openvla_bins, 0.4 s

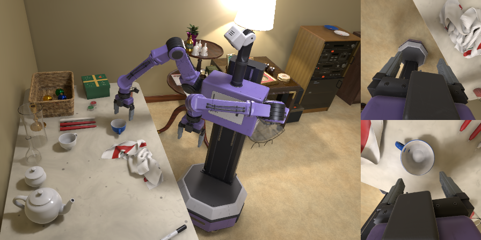R -326 -30 1701, -14 82 55, -86 -38 35, 94. L 45 93 1393, -11 80 60, -88 -35 31, 94. Camera 1119, 10 -80 -60

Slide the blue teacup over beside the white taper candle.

114 156 125 126 129 129 255 128 128 128 128 128 128 255
